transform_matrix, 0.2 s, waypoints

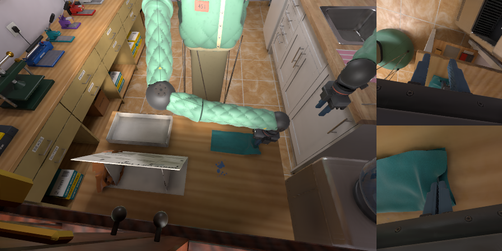R 589 292 28, 0 -14 -99, 4 99 -13, 2. L 507 515 228, 0 0 -100, 100 3 0, 33. Base. Camera 1025 19 868, -52 -10 -85, -11 99 -5
right matrix: -0.999 0.039 0.000 0.589 0.038 0.990 -0.135 0.292 -0.005 -0.135 -0.991 0.028; gripper: 0.002
left matrix: -0.035 0.999 -0.001 0.507 0.999 0.035 -0.002 0.515 -0.002 -0.002 -1.000 0.228; gripper: 0.033
base: 0.000 0.000 0.000

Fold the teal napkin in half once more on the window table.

right matrix: -0.999 0.039 0.003 0.589 0.038 0.986 -0.161 0.297 -0.010 -0.160 -0.987 0.022; gripper: 0.000
left matrix: -0.036 0.999 -0.001 0.507 0.999 0.036 -0.001 0.515 -0.001 -0.001 -1.000 0.228
